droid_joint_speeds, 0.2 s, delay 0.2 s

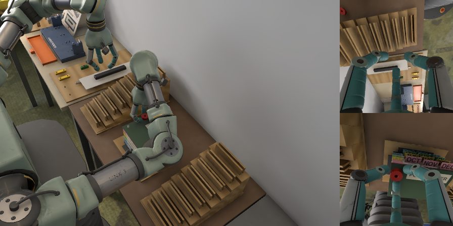R joints 77 1 -63 82 133 -150 -112, 500 50 111, 0 0 -100, -38 -93 0, 33, tips 0 -25 147, 21 12 146, -21 12 146. L joints 106 50 -82 108 155 -133 129, 447 257 234, 0 0 -100, -94 -33 0, 36, tips 0 26 146, 23 -13 146, -22 -13 147. Torso joints 281. Base. Camera 137 -542 870, 43 53 -73, 81 -58 5

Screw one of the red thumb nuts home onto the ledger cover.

[-0.08, -0.05, 0.13, -0.02, 0.26, -0.42, -1.21, 0.77, 0.000, 0.000, 0.000, 0.000, 0.000, 0.000, 0.000, 0.000, 0.000, 0.00, 0.00, 0.00, 0.00, 0.00, 0.00, 0.00, 0.75, 0.000, 0.000, 0.000, 0.000, 0.000, 0.000, 0.000, 0.000, 0.000, 0.000, 0.000, 0.000, 0.00]
